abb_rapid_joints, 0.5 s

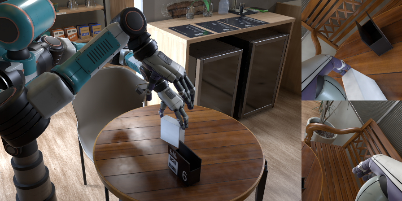R joints 113 37 -76 95 -107 93 -125, 601 -119 1124, 0 0 -100, 100 0 0, 93, tips 15 -10 122, 21 103 119, 4 105 123, -13 105 119, -28 101 98. L joints 68 57 -64 113 55 -66 23, 561 196 852, 7 12 -99, -87 49 0, 93, tips 13 12 121, 24 -108 117, 6 -107 122, -9 -30 75, -18 -31 67. Torso joints 305. Camera 718 -816 1505, -21 85 -48, 97 23 0
T_ROB_R: MoveAbsJ [112.9,36.8,-75.6,94.6,-106.5,92.7,-124.7], vmax, fine, tool0;
T_ROB_R: g_MoveTo 93.1;
T_ROB_R: Set_thumb [14.8,-9.7,122.0];
T_ROB_R: Set_index [21.3,103.4,119.1];
T_ROB_R: Set_middle [3.9,105.1,122.9];
T_ROB_R: Set_ring [-12.6,105.4,119.5];
T_ROB_R: Set_little [-28.4,101.5,98.4];
T_ROB_L: MoveAbsJ [68.0,56.6,-63.6,113.5,54.9,-66.3,23.3], vmax, fine, tool0;
T_ROB_L: g_MoveTo 93.1;
T_ROB_L: Set_thumb [13.2,11.6,120.8];
T_ROB_L: Set_index [23.7,-108.0,117.4];
T_ROB_L: Set_middle [5.6,-107.4,122.1];
T_ROB_L: Set_ring [-8.8,-30.5,75.3];
T_ROB_L: Set_little [-17.6,-31.2,66.8];
Set_torso [305.3];

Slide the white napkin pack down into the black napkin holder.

T_ROB_R: MoveAbsJ [112.9,36.7,-75.7,94.5,-106.6,92.7,-124.7], vmax, fine, tool0;
T_ROB_L: MoveAbsJ [67.8,56.7,-63.6,113.6,54.7,-66.2,23.5], vmax, fine, tool0;
T_ROB_L: g_MoveTo 78.7;
T_ROB_L: Set_thumb [16.4,-27.0,121.8];
T_ROB_L: Set_index [22.7,-87.7,122.7];
T_ROB_L: Set_middle [6.3,-86.5,124.0];
T_ROB_L: Set_ring [-8.7,-30.5,74.4];
T_ROB_L: Set_little [-15.9,-30.8,66.0];
